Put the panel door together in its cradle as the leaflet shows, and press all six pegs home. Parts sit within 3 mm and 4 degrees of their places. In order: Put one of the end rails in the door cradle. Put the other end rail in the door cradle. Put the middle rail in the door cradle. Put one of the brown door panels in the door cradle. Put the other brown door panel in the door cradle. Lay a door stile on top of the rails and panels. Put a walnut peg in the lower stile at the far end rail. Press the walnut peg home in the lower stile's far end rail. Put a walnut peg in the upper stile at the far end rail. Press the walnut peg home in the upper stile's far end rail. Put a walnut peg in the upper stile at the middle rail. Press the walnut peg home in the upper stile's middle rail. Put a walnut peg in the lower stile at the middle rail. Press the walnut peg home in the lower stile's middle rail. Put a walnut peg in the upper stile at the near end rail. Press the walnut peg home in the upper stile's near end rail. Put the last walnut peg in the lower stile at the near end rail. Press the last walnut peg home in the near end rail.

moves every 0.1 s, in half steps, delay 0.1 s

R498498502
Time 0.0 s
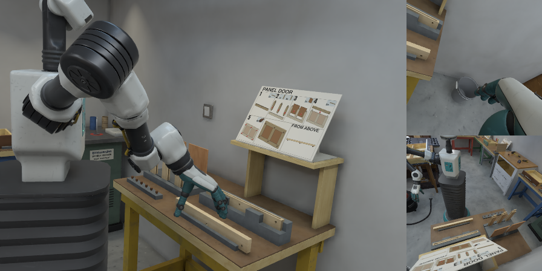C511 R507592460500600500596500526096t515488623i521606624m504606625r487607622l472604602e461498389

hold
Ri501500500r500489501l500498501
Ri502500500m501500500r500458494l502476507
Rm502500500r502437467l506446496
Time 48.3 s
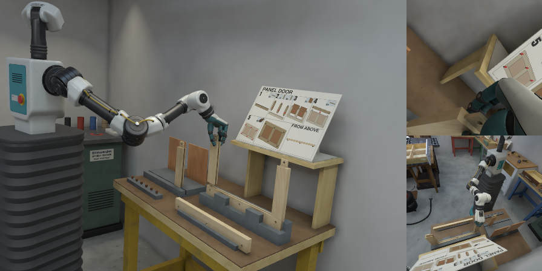C511 R522579627515597482579500562014t514526624i524555625m506556626r490543556l478541551e436562578

R496506501
R496506499
R496506499
R498506500
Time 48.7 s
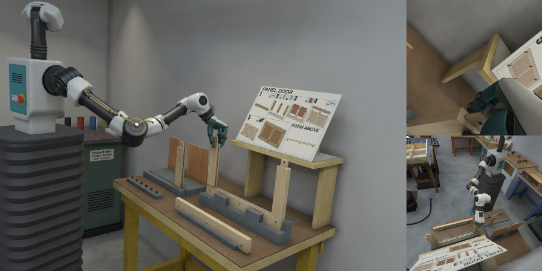C511 R522582627515597482579500562014t514526624i524555625m506556625r490543556l478541551e435563577

R498506500
R496508501
R496504499
R496502499
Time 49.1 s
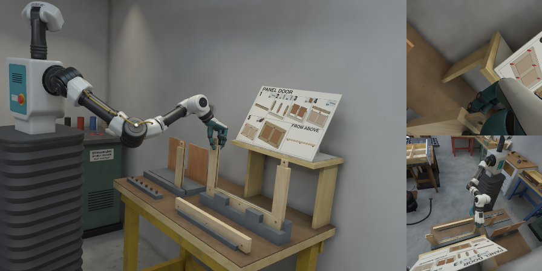C511 R522583627515597482579499562014t514526624i524555625m506556625r490543556l478541551e435564577

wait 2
Rt501507499i499496499m500497499
R498500500t499500500i500499500m500499500
Rt500498500i500502500m500502500
R496498501t500496500i500504500m500504500
R496494501t501491500i500514500m500516500r500499502l500499501
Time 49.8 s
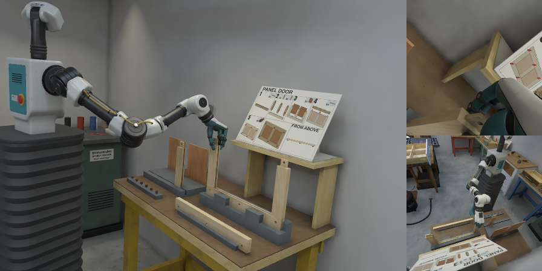C511 R522583627515597482579500562018t514524624i524556626m507557626r490543556l478541551e435564577

R496488503t501490500i500518500m500517500r500500504l501498505
R491470506t501496500i500514500r500499504l500499504
R484452513498500498500t500502500i500506500m500505500r500498506l501498504
R468440526495498497500t500504500r500498505l501499504
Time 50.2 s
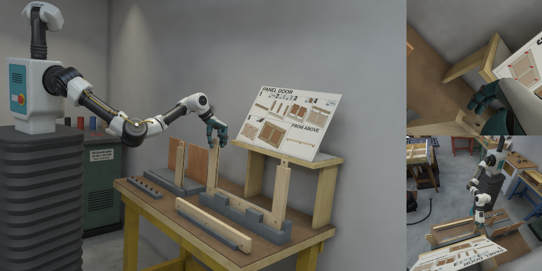C511 R521580627515597482579500562043t515516624i524574626m507574626r490542560l478540555e435563577

R448438541491498493500r500499504l501500504
R426446557486498490500
R408458570482500489500r500500502l500500502
R397472576482500489500
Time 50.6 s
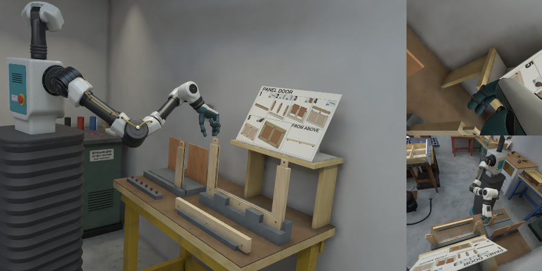C511 R510569636521595475578500563040t515519624i524574626m507574626r490540565l479539559e434566586

R391486577484498488500
R392502570486498488500
R399518563486498490500
R419536550489498492500
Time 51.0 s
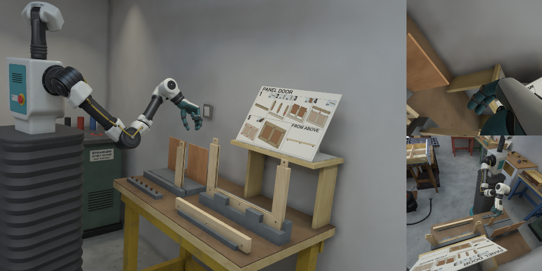C511 R489567651529589466577499564040t515519624i524574626m507574626r490540566l478539560e421578610

R441548536491500493500
R468550517495500497500
R487542504
R496524499
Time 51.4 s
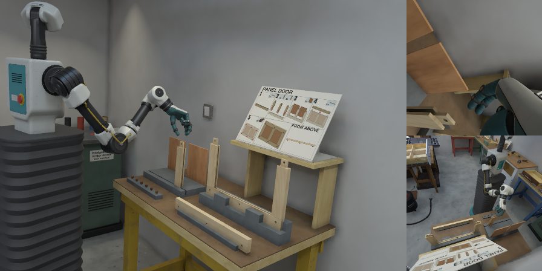C511 R479577657533586462577499564040t515519624i524574626m507574626r490540566l478539560e405586620

hold
R496498501
hold
hold
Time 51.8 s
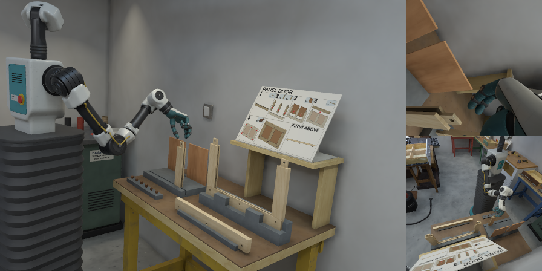C511 R479579657532587462577500564040t515519624i524574626m507574626r490540566l478539560e404588618

R500512502498500500500
R502528502498500502500
R503542504498500502500
R501546504
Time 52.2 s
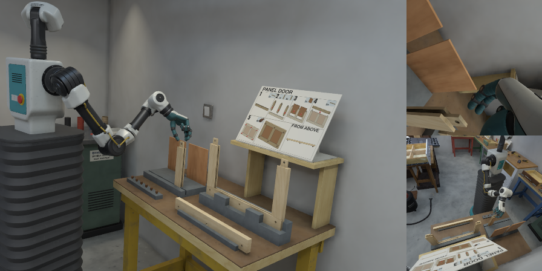C511 R480584658531587461577501564040t515519624i524574626m507574626r490540566l478539560e403589618

R496548503
R494542499
R496532499
R498524498
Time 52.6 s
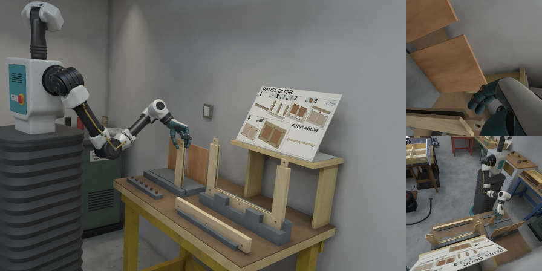C511 R480594658531586461577501564040t515519624i524574626m507574626r490540566l478539560e400592614

R498512500
hold
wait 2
Rt500505500i500494500m500494500
hold
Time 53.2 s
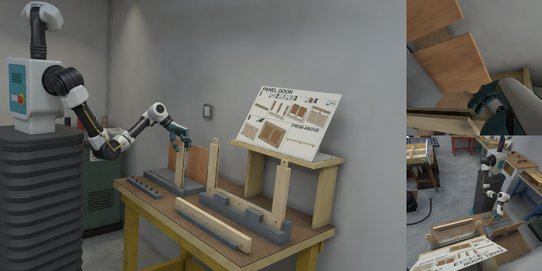C511 R480596658531586461577501564040t515519624i524574626m507574626r490540566l478539560e399592613

Rt500505500i500493500m500494500
Rt500505500i500493500m500494500
Rt500504500i500493500m500494500
Rt500505500i500493500m500494500
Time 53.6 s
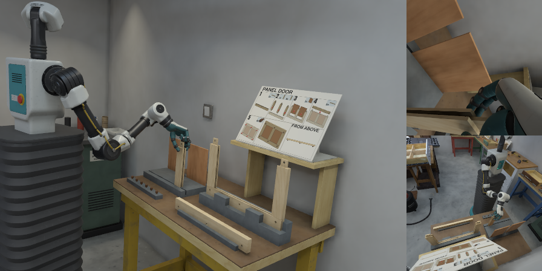C511 R480596658531586461577501564026t515525625i524566626m507567626r490540566l478539560e399592613

Rt500505500i500493500m500494500
Rt500505500i500493500m500494500
Rt500500499i500498499m500494499
Rt500505499i499496499m500498499
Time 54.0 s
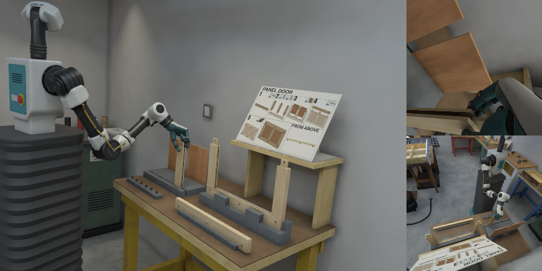C511 R480596658531586461577501564016t515528625i524559627m507560626r490540566l478539560e399592613

Rt501511497i499495498m499498498r500500498l500501499
Rt501517496i498493498m499496498r500500497l501500497
Rt502517495i498492497m499494497l501501497
Rt502515496i498491497r500500497
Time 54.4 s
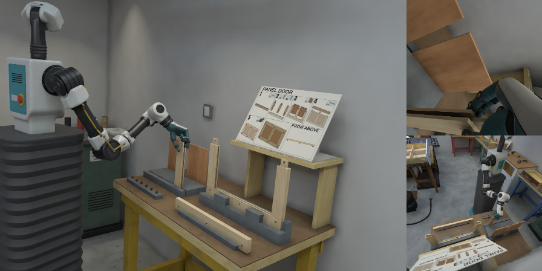C511 R480596658531586461577501564015t515529625i524558626m506559625r490540565l478539559e399593613

Rr500500497l501501497
hold
Rr500500497l500500498
R498492498r500501497l500500498
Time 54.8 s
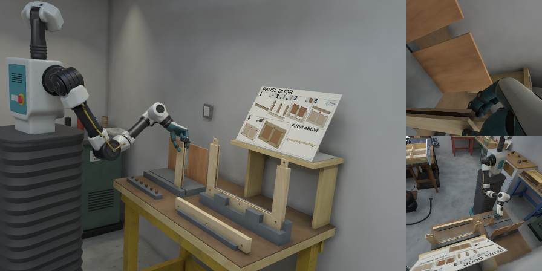C511 R480596658531586461577501564014t515529625i524558626m506559625r490540561l479540555e399593613

R498474498
R500448498t501515496r500501497l500501498
R508426499498496500500
R522416496494494501500
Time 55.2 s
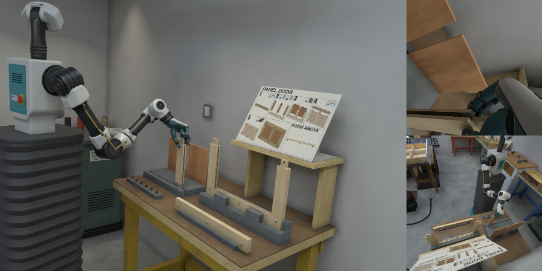C511 R480590658531586461577501564014t515529625i524558626m506559625r490541557l478541552e400591614

R555420489490488504500r500501499l500501499
R590428481491484508500
R612440468497486509500
R619450456507492507500
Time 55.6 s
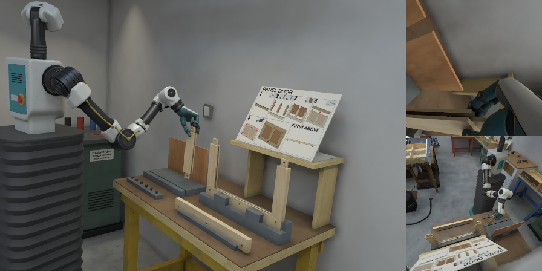C511 R494575655532585459570508571014t514529625i524558626m506559625r490542556l478542551e415581616

R614458443512498502500
R609462434513506496500
R599470423509510490500
R589478414504514487500
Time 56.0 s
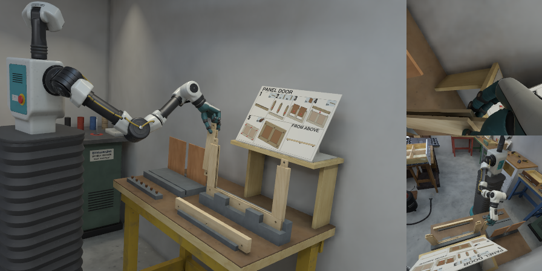C511 R519568643530588464571504570014t514529625i524558626m506559625r490542556l478542551e432567607

R582482404498514486500
R576484396494514487500
R567488390494512489500
R558490385495508493500
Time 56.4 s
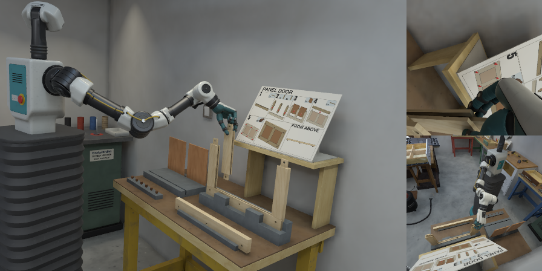C511 R537565623533585460577500563014t514529625i524558626m506559625r490542556l478542551e438559597

R554494382498504498500
R548498385502500502500
R537510401505496503500
R524522421505496503500
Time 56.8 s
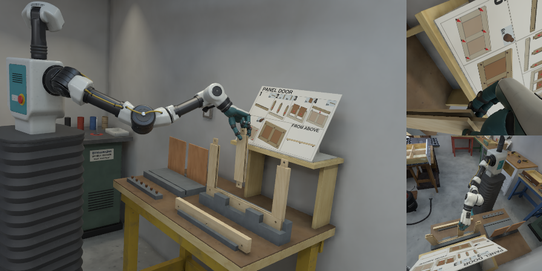C511 R548565599533585459579500562014t514529625i524558626m506559625r490542556l478542551e442551585

R511534454503496504500
R501536480
R495522495
R496506499
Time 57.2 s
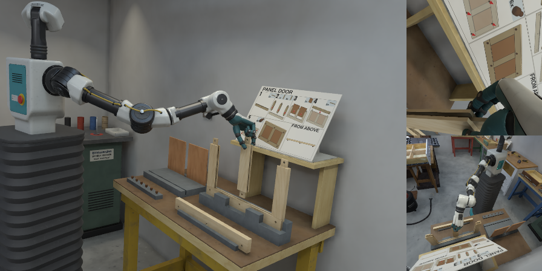C511 R551573590531587461577501563014t514529625i524558626m506559625r490542556l478542551e442549579

hold
hold
hold
hold
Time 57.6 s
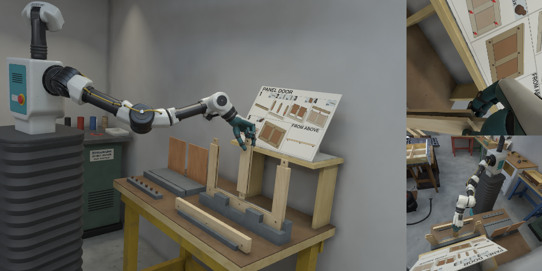C511 R552573590532586461577500563014t514529625i524558626m506559625r490542556l478542551e442550578

hold
R492494499
hold
hold
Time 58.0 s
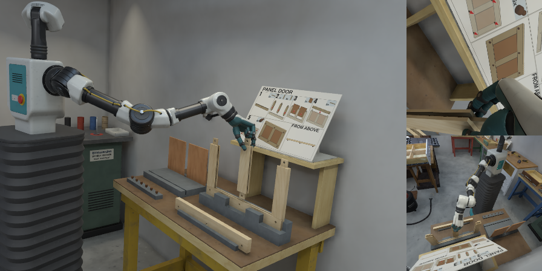C511 R551573590532586461577500563014t514529625i524558626m506559625r490542556l478542551e442550578

hold
R495498505504502497500t502515496m500495498r499501499
R493502509506504497500
hold
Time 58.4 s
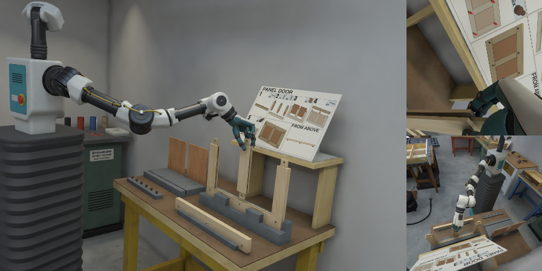C511 R551574591532587462578499563014t514529625i524558626m506559625r490543556l478542551e442550577

R494498503
hold
hold
hold
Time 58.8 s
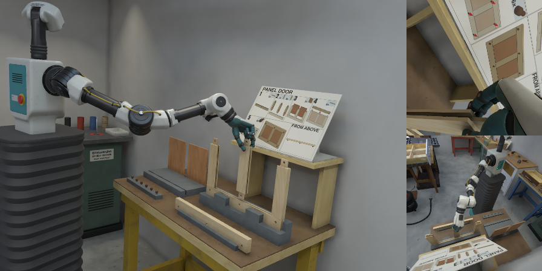C511 R551574591532587462578498562014t514529625i524558626m506559625r490543556l478542551e442551577

hold
R496496499502500500500
R495498497
R495502497
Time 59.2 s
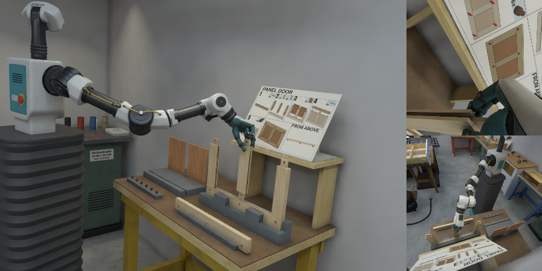C511 R551574591532587463578497562014t514529625i524558626m506559625r490543556l478542551e442551577

R494506499
R494508501
R494506501
R496506501
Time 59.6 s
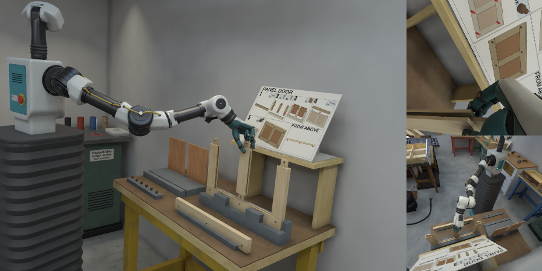C511 R551576591532587463578497562014t514529625i524558626m506559625r490543556l478542551e441551576

R496508501
R494508501
R494506501
R494506499
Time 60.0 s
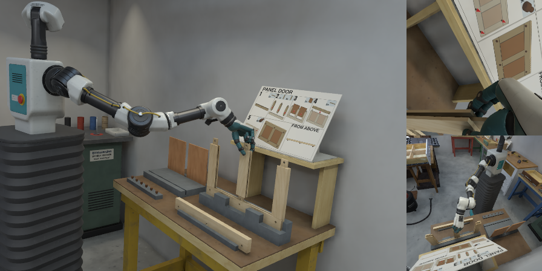C511 R551578591532587463578497562014t514529625i524558626m506559625r490543556l478542551e441552577

R496512501
R496496501500500500500
hold
hold
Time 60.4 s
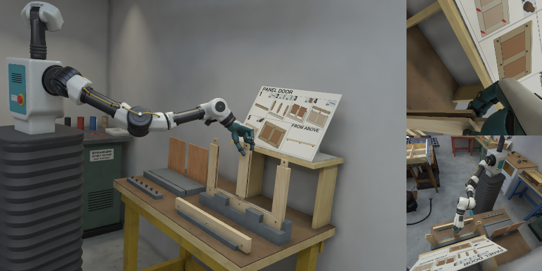C511 R551579591532587463578497562014t514529625i524558626m506559625r490543556l478542551e441553577

hold
hold
hold
R494492499
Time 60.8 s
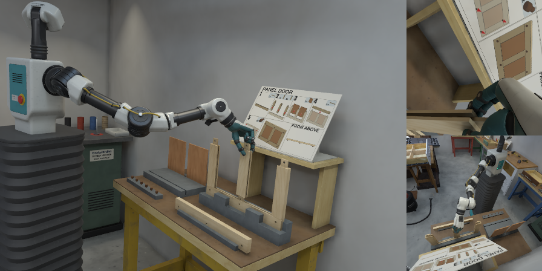C511 R551579591532587463578497562014t514529625i524558626m506559626r490543556l478542551e441552576

R494492499500500502500
R496490499t504515496i498490497
hold
R496492501
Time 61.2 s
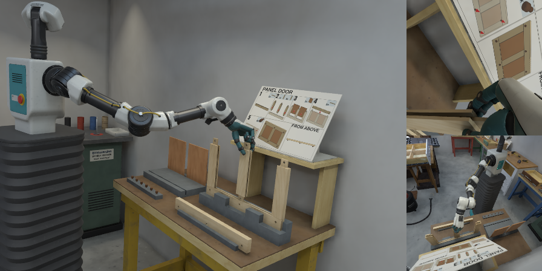C511 R551578591531588463578498562014t515529625i524558626m506559625r490543556l478542551e441552577

hold
hold
hold
R494496499502498498500
R493494497502496498500
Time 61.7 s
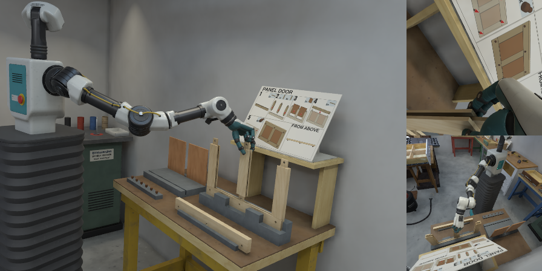C511 R551578591531588463578498562014t515529625i524558627m506559625r490543556l478542551e441552577

R493496495502496500500
R493500497
R494506499
R494508499
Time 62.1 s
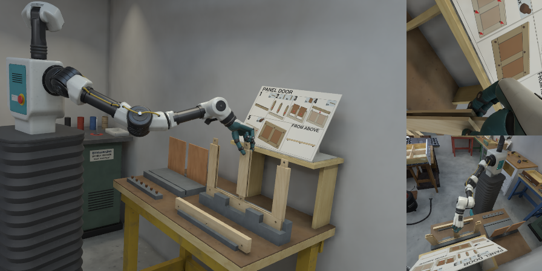C511 R551578591533588465577497564014t515529625i524558627m506559625r490543556l478542551e441552575

R494508501
R496506501
R496506499
R494506499
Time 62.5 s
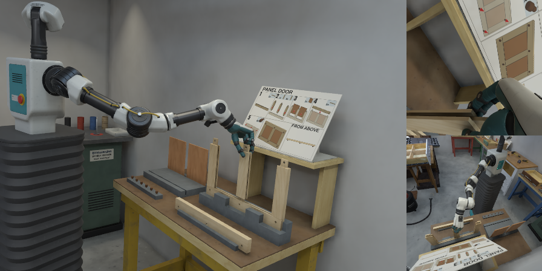C511 R551581591533588465577497564014t515529625i524558627m506559625r490543556l478542551e440553575

R494506499
R496506501
R496506501
R496504501
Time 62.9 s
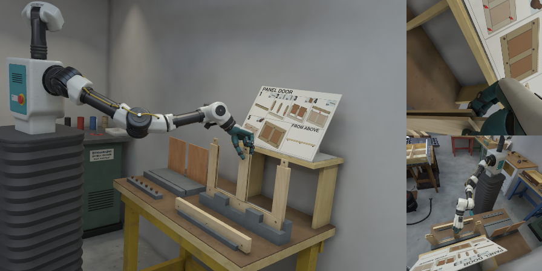C511 R551583591532588465577497564014t515529625i524558627m506559625r490543556l478542551e440553575

R496502499
R494502499
hold
hold
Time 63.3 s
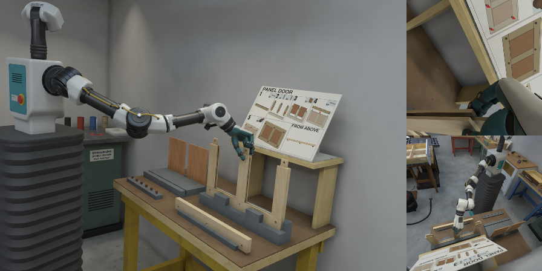C511 R551584591533588465577496564014t515529625i524558627m506559625r490543556l478542551e440554575

hold
Rt501508498i499495498m500498499
Rt500499500i500499500m500499500
R494500501t500498500i500502500m500502500
R494498501t500496500i500504500m500504500
R494494501t501491500i500514500m500512500r500499502l500499501
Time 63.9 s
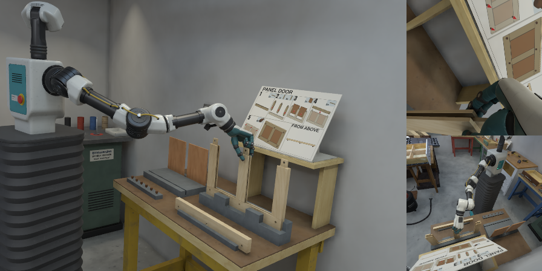C511 R551584591533588465577497564018t514527625i524559627m506560626r490543556l478542551e440554575

R492488503t501490500i499516499m500513500r501497503l501498505
R485470510t501496500i499511499m500509500r500498506l500499503
R476452524i500503499r500499504l501498504
R463442545502500502500l501498503
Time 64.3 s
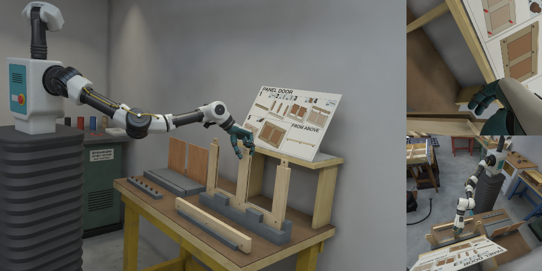C511 R550581592533588465577497564040t515519625i523574626m506573626r490540560l478540555e440554574

R454444568t500501500r500500502
R444446594505500505500i500499500r500500502l500500502
R435454614505500507500r500500502
R433464620505498507500r500500502l500500501
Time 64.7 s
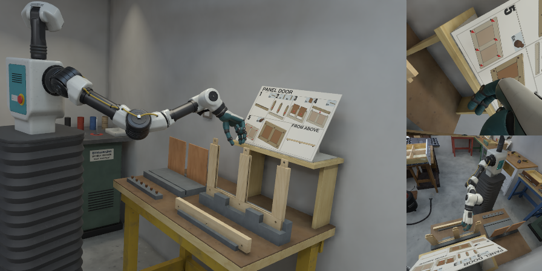C511 R540570608531589467577497564038t515520625i524573626m506573626r490540563l478539558e439555575

R431476623507498507500r500500502l501500502
R433486620508500509500r500500502
R431492621508500509500
R431496623507500507500
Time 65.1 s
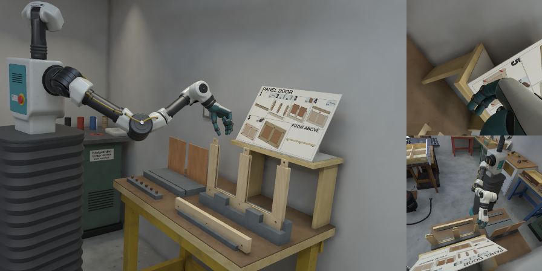C511 R526566634526592472577498564037t515520625i524573626m506573626r490540565l479539560e438561593

R433502624507500507500
R433512626508500509500
R434522628508500509500
R437534622505500507500
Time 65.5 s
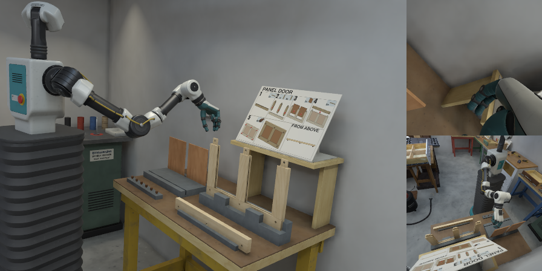C511 R512568660521595477577499564037t515520625i524573626m506573626r490540566l479539560e430565615

R441544611505500505500
R453558583503500504500
R464566554502500502500
R480564526
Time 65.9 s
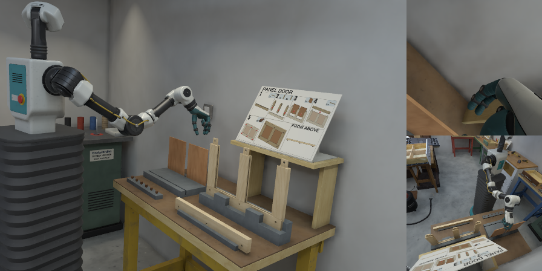C511 R501579681517596479577500564037t515520625i524573626m506573626r490540566l479539560e420567631

R491552508
R496530501
R496510501
hold
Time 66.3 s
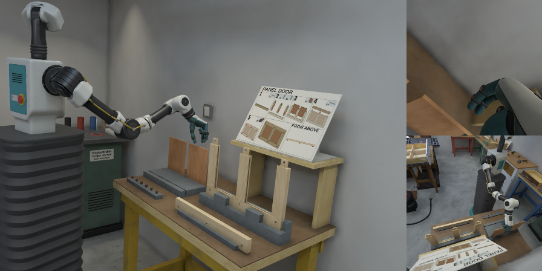C511 R500589683517596480577500564037t515520625i524573626m506573626r490540566l479539560e416571631

hold
hold
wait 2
R500494498
hold
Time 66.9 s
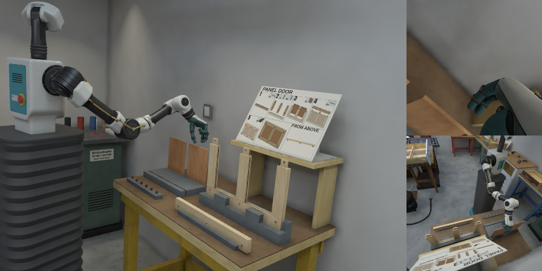C511 R500589683517597480577500564037t515520625i524573626m506573626r490540566l479539560e416571631

hold
hold
R498512498t500503500i500498500m500498500
R497528496t500508499i500496499m500496499r500500499l500501498
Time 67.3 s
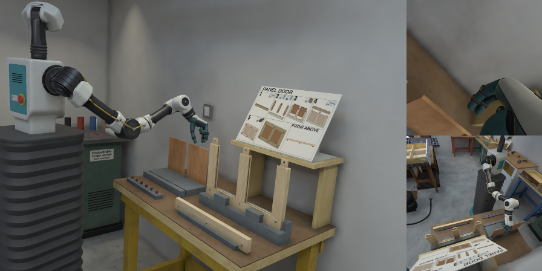C511 R500589683517597480577500564037t515520625i524573626m506573626r490540566l479539560e416571631

R497540496t500503500i500499500m500499500r500500501l500501500
R497540496502500500500t500507499i500496500m500497499r500500499l500500499
R496534499t500501500i500500501m500499500r500500501l500500501
R496524499t500506498i500497499m500496499r500500499l500500499
